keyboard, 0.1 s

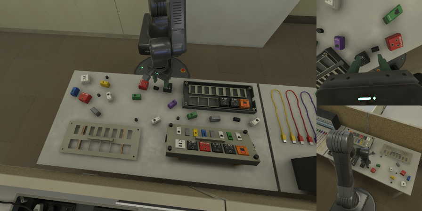R -1 640 418, 1 100 0, -83 1 55, 51. Base. Camera 1430, -2 91 42, 100 2 0

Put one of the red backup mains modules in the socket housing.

> a21 w6 q5
